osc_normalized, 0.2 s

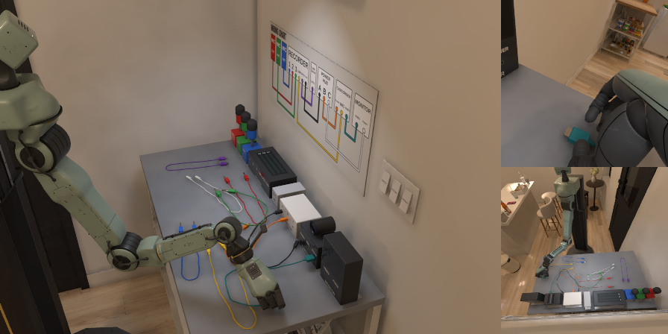R 717 -154 815, 32 10 -94, 36 -93 3, 16, tips 22 31 129, 23 81 131, 8 52 89, -13 49 79. Base. Camera 612 -1149 1894, 3 85 -52, 100 -4 -1

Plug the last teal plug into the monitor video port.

[0.004, 0.006, -0.013, 0.000, 0.000, 0.000, 0.72, 0.000, 0.000, 0.000, 0.000, 0.000, 0.000, 0.000, 0.000, 0.000, 0.000, 0.000, 0.000, 0.000, 0.000, 0.000]
